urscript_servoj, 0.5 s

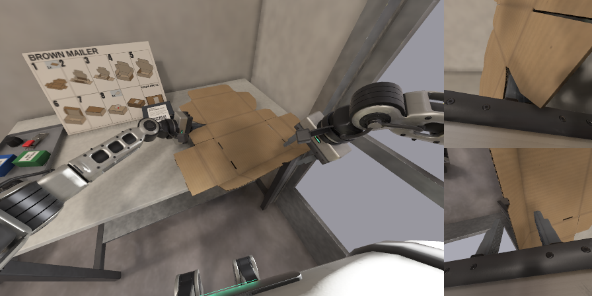R joints 67 88 -72 139 -106 69 -55, 348 -283 947, 35 12 -93, 88 30 37, 52. L joints 55 22 -68 70 109 -30 32, 582 -42 893, 35 -86 -37, -14 35 -93, 0. Torso joints 406. Base. Head -12 48. Camera 117 -16 1277, 66 -14 -74, -21 -98 0
servoj([1.1727, 1.5414, -1.2511, 2.4341, -1.8541, 1.2096, -0.9675]) # right
rq_move(133) # right
servoj([0.9621, 0.3864, -1.1781, 1.2188, 1.9075, -0.5266, 0.5625]) # left
rq_move(255) # left
set_torso([0.406])
set_base([0.000, 0.000, 0.0000])
set_head([-0.2099, 0.8365])

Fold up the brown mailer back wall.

servoj([1.1739, 1.5242, -1.2448, 2.4339, -1.8683, 1.2175, -1.0279]) # right
rq_move(119) # right
servoj([0.9628, 0.3873, -1.1793, 1.2204, 1.9064, -0.5257, 0.5645]) # left
set_base([0.000, 0.000, 0.0002])
